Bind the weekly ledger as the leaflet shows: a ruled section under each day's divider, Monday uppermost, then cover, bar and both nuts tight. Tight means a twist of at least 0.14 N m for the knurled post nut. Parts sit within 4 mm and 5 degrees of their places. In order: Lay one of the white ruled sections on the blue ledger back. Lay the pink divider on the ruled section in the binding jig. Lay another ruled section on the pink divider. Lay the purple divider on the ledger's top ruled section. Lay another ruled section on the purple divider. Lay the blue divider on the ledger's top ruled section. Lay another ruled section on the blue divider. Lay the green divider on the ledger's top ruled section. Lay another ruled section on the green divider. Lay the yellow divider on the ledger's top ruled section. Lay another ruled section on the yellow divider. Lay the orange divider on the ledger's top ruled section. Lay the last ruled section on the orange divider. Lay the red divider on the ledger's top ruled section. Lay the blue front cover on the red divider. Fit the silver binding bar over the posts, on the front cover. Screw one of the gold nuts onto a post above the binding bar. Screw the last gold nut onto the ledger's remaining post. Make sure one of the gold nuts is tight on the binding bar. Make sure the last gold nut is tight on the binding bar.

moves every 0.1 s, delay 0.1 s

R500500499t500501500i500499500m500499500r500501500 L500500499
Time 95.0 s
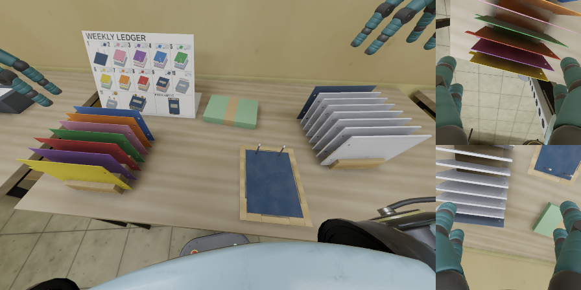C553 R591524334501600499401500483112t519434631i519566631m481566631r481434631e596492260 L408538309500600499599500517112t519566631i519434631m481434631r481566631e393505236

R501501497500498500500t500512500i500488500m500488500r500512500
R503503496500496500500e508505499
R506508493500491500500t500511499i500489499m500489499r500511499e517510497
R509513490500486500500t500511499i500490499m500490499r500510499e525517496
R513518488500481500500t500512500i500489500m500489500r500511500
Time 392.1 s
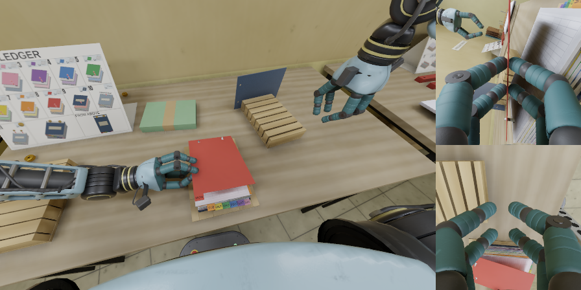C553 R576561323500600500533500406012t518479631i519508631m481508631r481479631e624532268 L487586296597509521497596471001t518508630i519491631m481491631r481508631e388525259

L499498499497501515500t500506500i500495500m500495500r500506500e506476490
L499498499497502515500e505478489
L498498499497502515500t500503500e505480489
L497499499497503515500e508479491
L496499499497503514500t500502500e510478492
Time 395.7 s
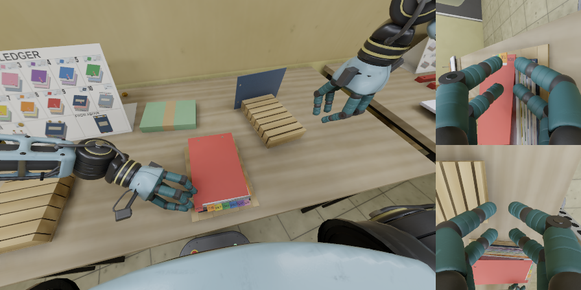C553 R576561323500600500533500406012t518479631i519508631m481508631r481479631e624532268 L484592278583550477447585494012t518514631i519486631m481487631r481514631e392515256

L503500499
L503500499
hold
hold
L500499499
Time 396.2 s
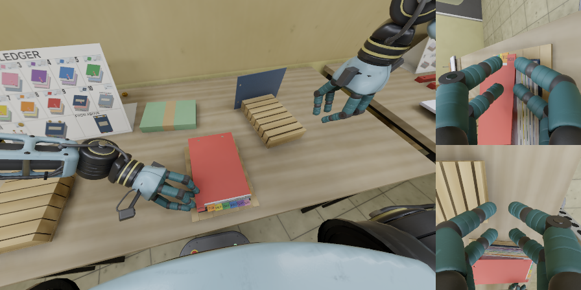C553 R576561323500600500533500406012t518479631i519508631m481508631r481479631e624532268 L486592278583550477447585494012t518514631i519486631m481487631r481514631e392515257

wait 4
L500500499
hold
L501500498
hold
L501500498
L501500498
hold
hold
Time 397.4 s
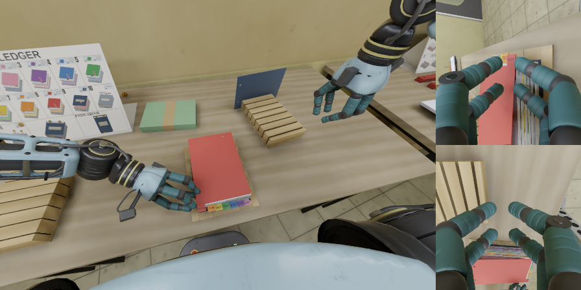C553 R576561323500600500533500406012t518479631i519508631m481508631r481479631e624532268 L486592278583550477447585494012t518514631i519486631m481487631r481514631e392515257

hold
hold
L501500499
L501500498
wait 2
L500500498
hold
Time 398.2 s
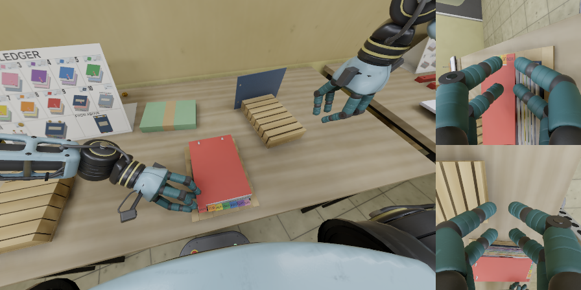C553 R576561323500600500533500406012t518479631i519508631m481508631r481479631e624532268 L486592277583550477447585494012t518514631i519486631m481487631r481514631e393516258

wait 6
L497498498t500501500i500499500m500498500r500501500
L494496498
L489490499501500502500m500499500
L484483501502501505500
L480472505504502510500e503476470
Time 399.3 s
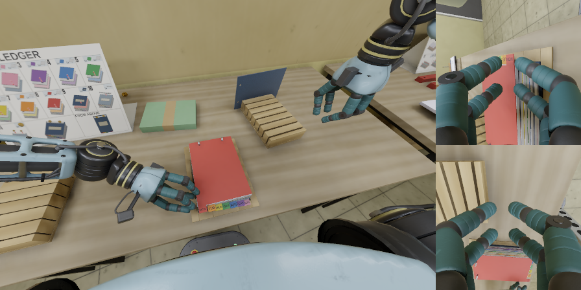C553 R576561323500600500533500406012t518479631i519508631m481508631r481479631e624532268 L484591277583551477447584494014t518515631i519485631m481485631r481515631e392513254

L478463510505503514500e504475465
L476456515507504517500e506476464
L475453519508504519500e507480469
L471453521508505521500e505485475
L467457521508504522500
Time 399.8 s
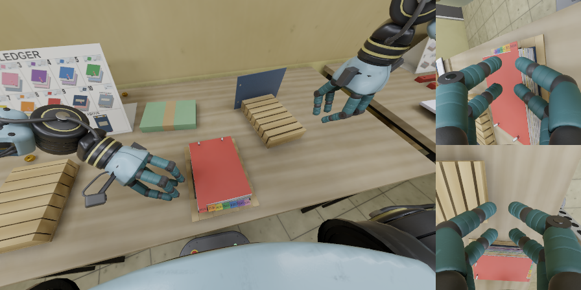C553 R576561323500600500533500406012t518479631i519508631m481508631r481479631e623532268 L475576282570568479431572503014t518515631i519485631m481485631r481515631e394504240

L459464520508504522500e503493483
L452470519508504521500e500497486
L447475518509505521500
L445477519509505522500
L444478518508505522500e503495492
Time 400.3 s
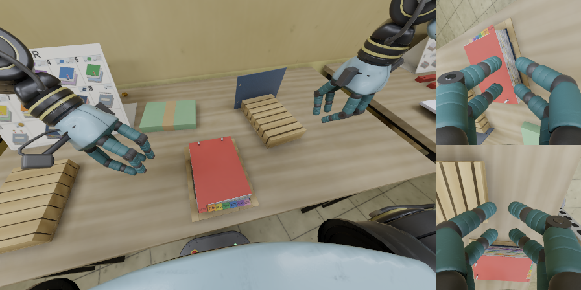C553 R576561323500600500533500406012t518479631i519508631m481508631r481479631e624532268 L458563291547587485414549515014t518515631i519485631m481485631r481515631e395502234

L443478517508504522500e500499495
L441479517508504522500
L439479517509504522500
L440481517508504522500
L446483515508504521500
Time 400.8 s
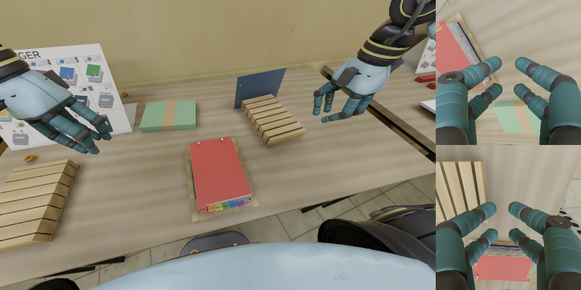C553 R576562323500600500533500406012t518479631i519508631m481508631r481479631e624532268 L434556298520598494405521524014t518515631i519485631m481485631r481515631e395501231

L457486512506503517500
L469489509505502513500
L482493505503502508500
hold
hold
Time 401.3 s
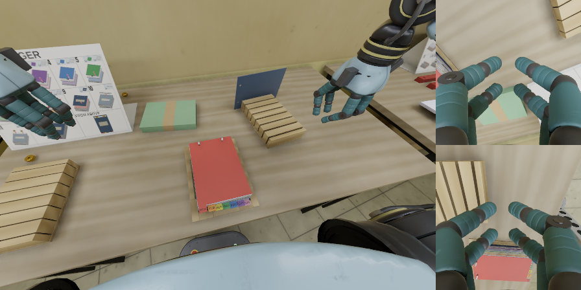C553 R576562323500600500533500406012t518479631i519508631m481508631r481479631e624532268 L420551303502600500404502528014t518515631i519485631m481485631r481515631e397499230

L499500499500500501500
hold
L500500499
B500499498
B501498491
B503495481
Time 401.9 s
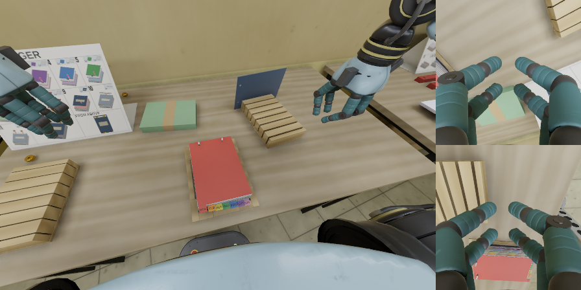C553 R576561323500600500533500406012t518479631i519508631m481508631r481479631e624532268 L419551303501600500404500528014t518515631i519485631m481485631r481515631e397499231

B505492470
B507489460
B509487450
B510484442
B510482434
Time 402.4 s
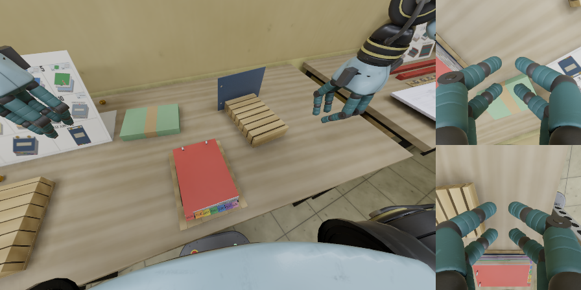C553 R576561323500600500533500406012t518479631i519508631m481508631r481479631e626532267 L419551303501600500404500528014t518515631i519485631m481485631r481515631e398499234

B511480428
B512479423
B513478419
B513477416
B513477415
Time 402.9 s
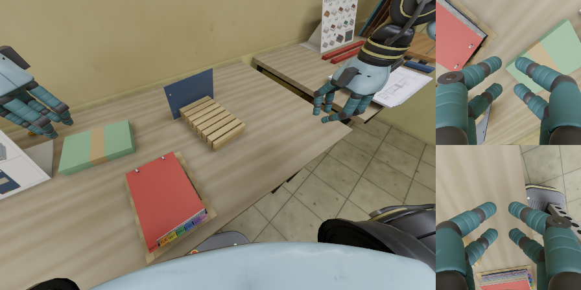C553 R576561323500600500533500406012t518479631i519508631m481508631r481479631e626532266 L419551303500600500404500528014t518515631i519485631m481485631r481515631e398499235

B513477415
B512477416
B512478419
B512479424
B511481430
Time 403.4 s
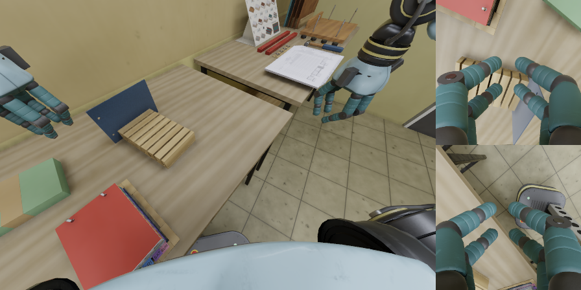C553 R576562323500600500533500406012t518479631i519508631m481508631r481479631e626533266 L419551303500600500404500528014t518515631i519485631m481485631r481515631e398499234

B510483437
B509485444
B508487452
B506490462
B505493473
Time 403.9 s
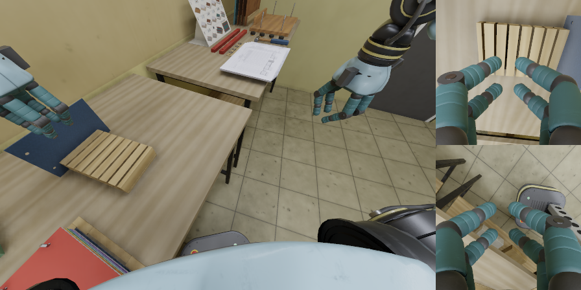C553 R576562323500600500533500406012t518479631i519508631m481508631r481479631e624533267 L419551303500600500404500528014t518515631i519485631m481485631r481515631e397499232

B503495483
hold
hold
hold
hold
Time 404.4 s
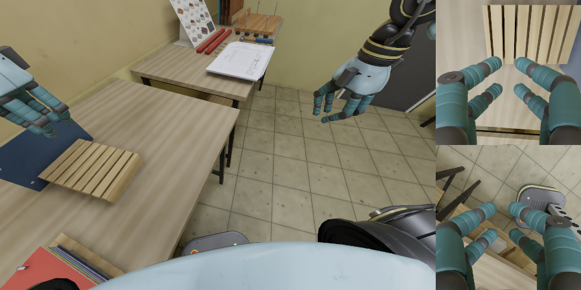C553 R576561323500600500533500406012t518479631i519508631m481508631r481479631e624532268 L419551303500600500404500528014t518515631i519485631m481485631r481515631e397499230

hold
hold
hold
hold
L493501502e495505504
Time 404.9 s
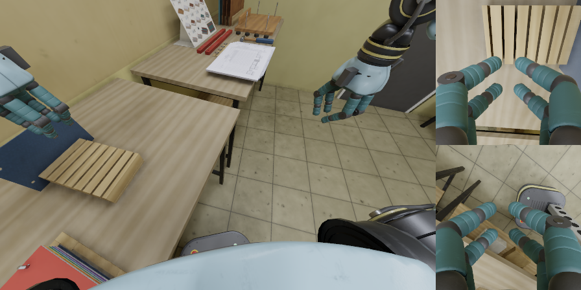C553 R576562323500600500533500406012t518479631i519508631m481508631r481479631e624532268 L419551303500600500404500528014t518515631i519485631m481485631r481515631e397499230

L485502507e490511508
L472504515
L460505522
L450506527
L443506531
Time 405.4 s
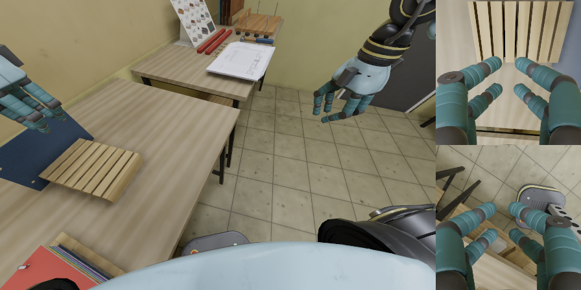C553 R576561323500600500533500406012t518479631i519508631m481508631r481479631e624532268 L409552309501600500404501528014t518515631i519485631m481485631r481515631e394503235

L440506534
L439507534
L445509532
L452512528
L466518520
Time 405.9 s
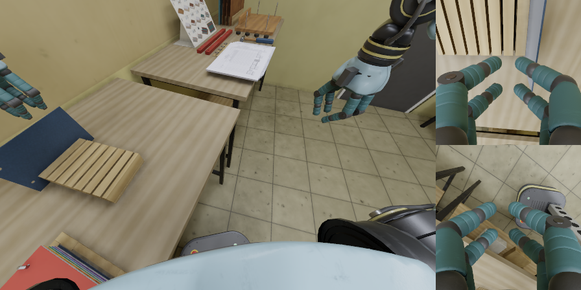C553 R576561323500600500533500406012t518479631i519508631m481508631r481479631e624532268 L386555323502600499404502528014t518515631i519485631m481485631r481515631e394507248

L478522512
L489521506
L495516503
hold
L500504500
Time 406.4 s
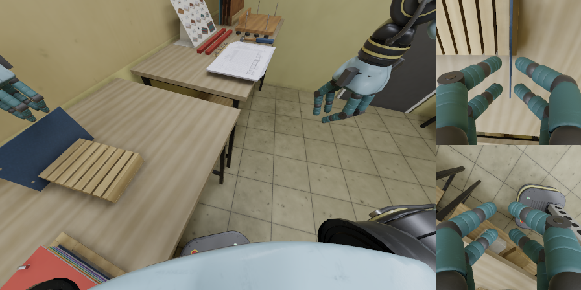C553 R576561323500600500533500406012t518479631i519508631m481508631r481479631e624532268 L381563326501600500404501528014t518515631i519485631m481485631r481515631e394510251

L500501499
hold
hold
L499502499
L499504499
L498509499
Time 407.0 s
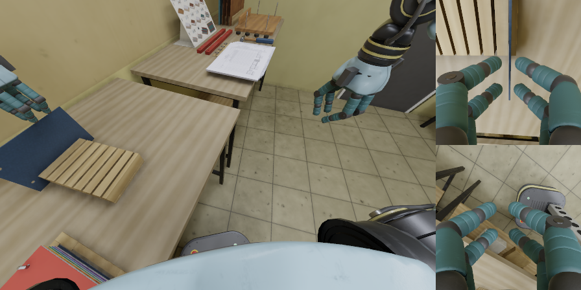C553 R576561323500600500533500406012t518479631i519508631m481508631r481479631e624532268 L380564326500600500404500528014t518515631i519485631m481485631r481515631e393510251

L498512499
L499515498e494507499
L500516498
L500514498
L500511499
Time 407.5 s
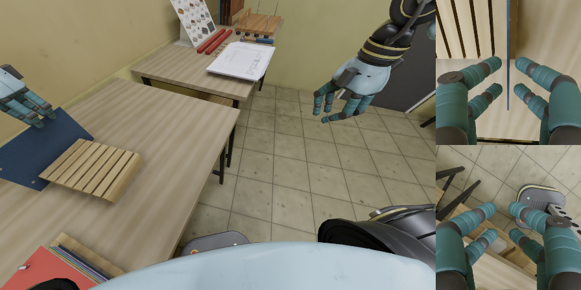C553 R576562323500600500533500406012t518479631i519508631m481508631r481479631e624533268 L380570326500600500404500528014t518515631i519485631m481485631r481515631e392512251

L500507499
hold
hold
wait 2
Lt500495500i500506500m500505500r500495500
hold
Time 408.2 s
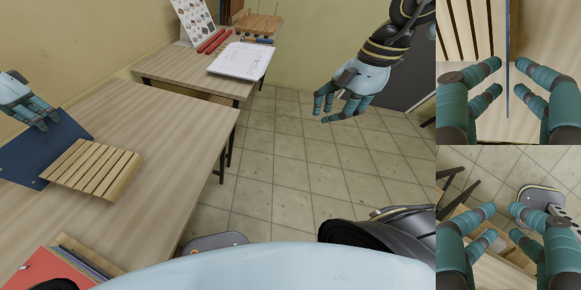C553 R576562323500600500533500406012t518479631i519508631m481508631r481479631e624533268 L380572326500600500404500528014t518515631i519485631m481485631r481515631e391513251

Lt500495500i500506500m500505500r500495500
Lt500495500i500506500m500505500r500495500
Lt500495500i500506500m500505500r500495500
Lt500495500i500501500m500505500r500495500
Lt500491495i500515492m500513493r500487493
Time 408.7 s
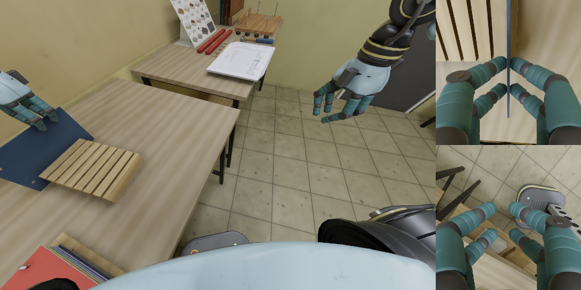C553 R576562323500600500533500406012t518479631i519508631m481508631r481479631e624533268 L380571326500600500404500528000t518508632i519492632m481492632r481508632e391513251

Lt500483489i500528482m500526483r500474483
Lt500477484i500536472m500534473r500466474
Lt500478486i500535474m500533476r500468476
hold
Li500534475
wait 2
L500496499
L501491499
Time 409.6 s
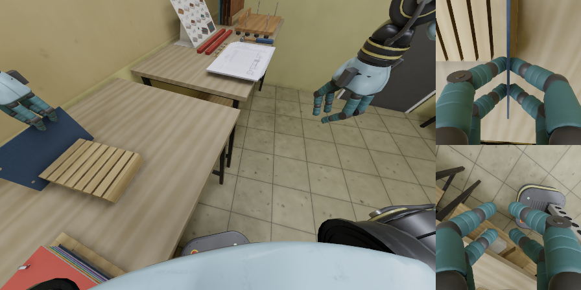C553 R576562323500600500533500406012t518479631i519508631m481508631r481479631e624533268 L380571326501600500404500528000t518506630i519494631m481494630r481506630e391513251

L501482499
L501473498
L501464498
L502459498
L505460498500503501500
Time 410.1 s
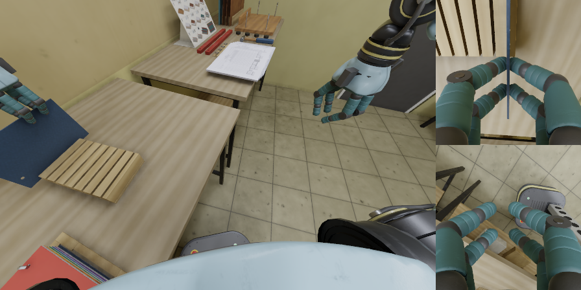C553 R576562323500600500533500406012t518479631i519508631m481508631r481479631e624533268 L380561326501600500404500528000t518506630i519494631m481494630r481506630e393510251

L508466496500507501500
L513476493500513501500
L517485490500517500500
L520491489500520500500
L522493488500521500500
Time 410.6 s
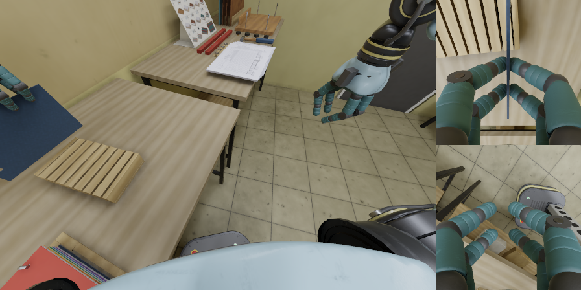C553 R576562323500600500533500406012t518479631i519508631m481508631r481479631e624533268 L385552324500600501410499544000t518506630i519494631m481494630r481506630e395506249

L522494488499521500500
L523494487499521500500
L522494487499521500500
L522494487500522500500e495502490
L522493487500522499500
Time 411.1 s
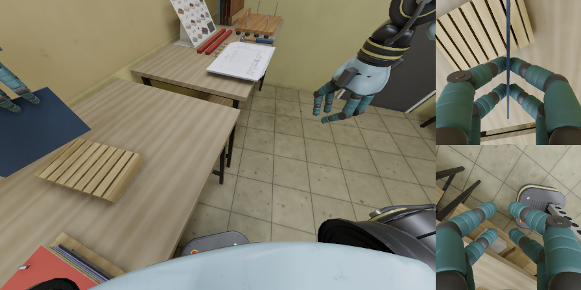C553 R576562323500600500533500406012t518479631i519508631m481508631r481479631e624532268 L393549319499600501427499568000t518506630i519494631m481494630r481506630e394505244

L522493487500522499500
L522493488499521499500
L522494488500521500500
L522494488500521500500
L521494488500522500500
